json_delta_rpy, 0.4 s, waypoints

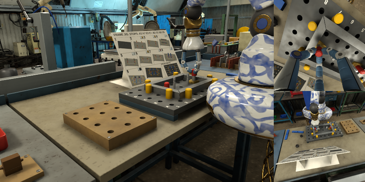R 190 -323 98, -6 1 -100, 70 71 -4, 14, tips 0 -17 147, 13 8 146, -11 6 145. Base. Camera 432 638 298, 2 -96 -29, -100 -1 -2

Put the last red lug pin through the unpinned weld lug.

{"arm": {"position": {"x": 0.3, "y": 0.8, "z": -8.1}, "grip": 0.00, "thumb": {"thumb_x": 1.0, "thumb_y": 25.1, "thumb_z": -14.8}, "index": {"index_x": -22.0, "index_y": -23.0, "index_z": -20.0}, "middle": {"middle_x": 11.0, "middle_y": -12.0, "middle_z": -8.0}}}
